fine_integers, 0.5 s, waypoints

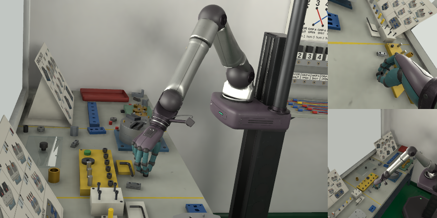R 517 396 26, 0 0 -100, 76 65 0, 11, tips 16 34 124, 23 60 125, 6 61 125, -10 40 59, -21 40 54. Base. Camera 830 1627 631, -26 -92 -30, -97 23 11
51652,39560,2638,-13216,-28495,27,1096,1554,3445,12438,2319,6016,12529,616,6065,12521,-1005,4024,5902,-2132,3983,5372,0,0,0

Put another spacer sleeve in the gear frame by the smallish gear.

51222,37859,7775,-13215,-28497,23,0,1547,4397,12117,2288,5645,12376,622,5513,12320,-1000,4182,5591,-2138,4098,5144,0,0,0
